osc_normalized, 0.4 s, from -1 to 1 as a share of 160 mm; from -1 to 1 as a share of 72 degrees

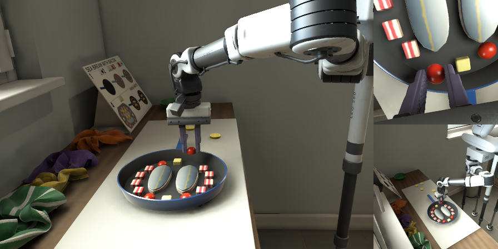R 629 53 73, 0 0 -100, 100 1 0, 25. Base. Camera 538 806 391, 12 -94 -31, -99 -11 -6

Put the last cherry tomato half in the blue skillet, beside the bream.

[0.000, 0.002, -0.133, 0.000, 0.000, 0.000, 0.60, 0.000, 0.000, 0.000]
